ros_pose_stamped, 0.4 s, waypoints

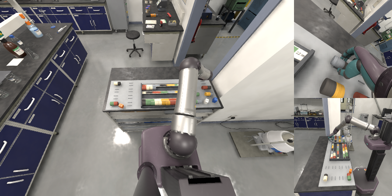R 637 -313 35, 0 0 -100, 100 -2 0, 30, tips 15 25 124, 23 70 125, 6 70 125, -10 40 63, -21 39 57. Base. Camera 11 150 796, 51 -2 -86, -4 -100 0
pose: {position: {x: 0.6370, y: -0.3132, z: 0.0349}, orientation: {x: -0.713, y: -0.702, z: 0.001, w: 0.001}}
gripper: {position: 0.0296}
thumb: {thumb_x: 0.0154, thumb_y: 0.0254, thumb_z: 0.1239}
index: {index_x: 0.0233, index_y: 0.0698, index_z: 0.1253}
middle: {middle_x: 0.0058, middle_y: 0.0702, middle_z: 0.1246}
ring: {ring_x: -0.0098, ring_y: 0.0401, ring_z: 0.0629}
little: {little_x: -0.0211, little_y: 0.0389, little_z: 0.0565}
base: {forward: 0.0000, left: 0.0000, turn_left: 0.000}

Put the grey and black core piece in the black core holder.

pose: {position: {x: 0.6374, y: -0.3032, z: 0.0849}, orientation: {x: -0.709, y: -0.705, z: 0.000, w: 0.000}}
gripper: {position: 0.0149}
thumb: {thumb_x: 0.0183, thumb_y: 0.0544, thumb_z: 0.1139}
index: {index_x: 0.0213, index_y: 0.0519, index_z: 0.1203}
middle: {middle_x: 0.0059, middle_y: 0.0553, middle_z: 0.1197}
ring: {ring_x: -0.0097, ring_y: 0.0400, ring_z: 0.0586}
little: {little_x: -0.0203, little_y: 0.0395, little_z: 0.0537}
base: {forward: -0.0003, left: -0.0002, turn_left: 0.000}
